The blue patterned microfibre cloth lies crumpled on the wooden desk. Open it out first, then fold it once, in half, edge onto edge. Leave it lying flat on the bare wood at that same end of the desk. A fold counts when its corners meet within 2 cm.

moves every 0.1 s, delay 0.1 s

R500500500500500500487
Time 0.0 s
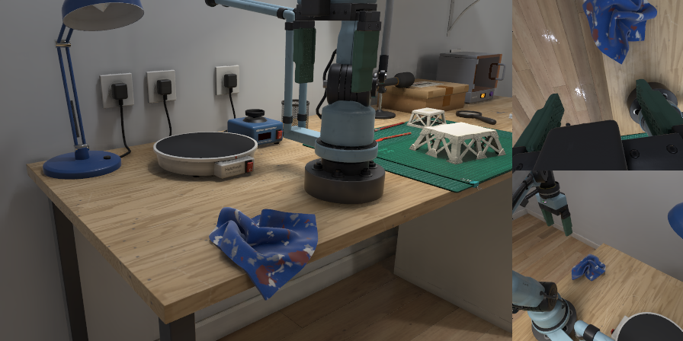C518 R526523408500600500439500579094

R494512505500506500500
R485531514500516500474
R479545521500523500500
R477548522500525500460
R477548522500525500500
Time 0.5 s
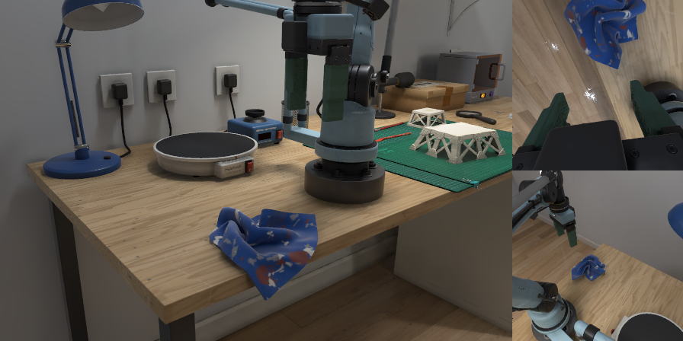C518 R520536414500600500459500591073

R477547522500525500475
R477548522501525500500
R477547522501524500487
R477547522501524501500
R477548522500525501500
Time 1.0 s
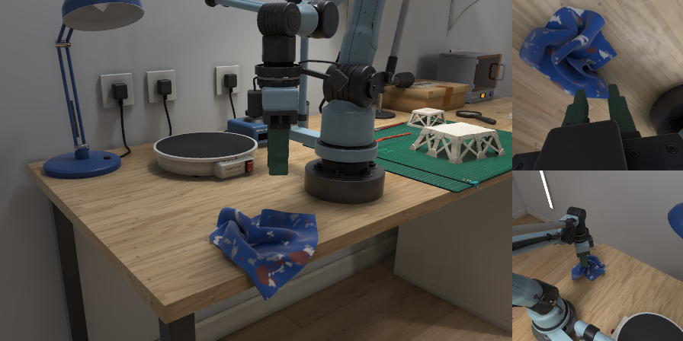C518 R510558424501600500497500600028

R482536516500519501500
R492517508
hold
hold
R500499500
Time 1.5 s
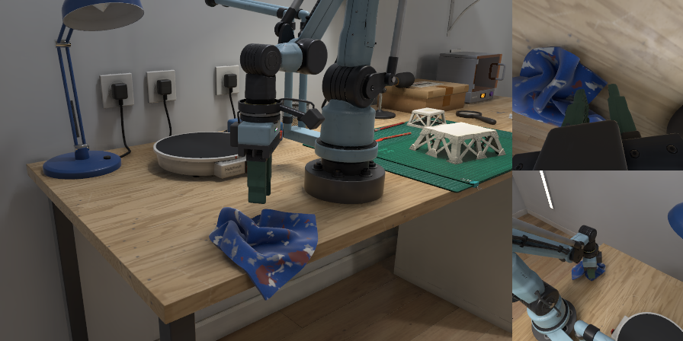C518 R503572430500600500523500597028

R500503500
R502515502
R503526503
R502526503
R501518501
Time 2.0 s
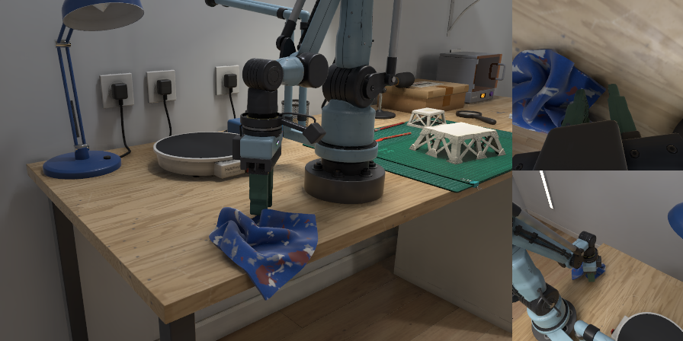C518 R504579431500600500522500597028

R500509500
R500503498500500499492
hold
R500501497500500500485
R499501496
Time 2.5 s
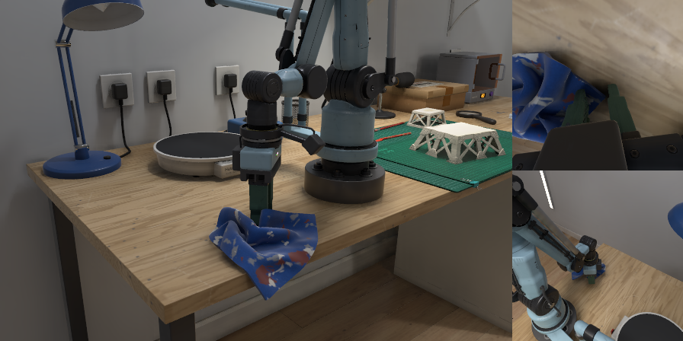C518 R504583431500600500522500597028

R499501496500500500480
R499501497
R499501497
R499501496501500500495
hold
